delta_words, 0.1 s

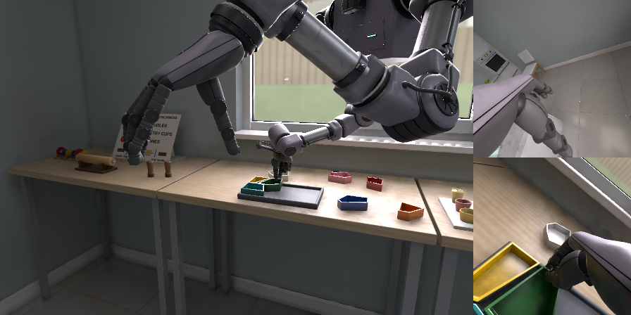R 165 388 1238, -7 100 -4, 31 6 95, 0, tips 15 39 124, 21 52 125, 5 52 124, -12 43 56, -28 40 51. L -63 77 374, 0 100 0, 98 0 22, 96, tips 15 12 123, 26 -105 124, 5 -106 125, -16 -106 122, -40 -102 103. Base. Camera 429, 0 23 97, 100 1 0

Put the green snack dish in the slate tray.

R left 3 away 2 tipnear 1t504527487i499486494m500491495r500500500l500500500 L right 0 B500500500
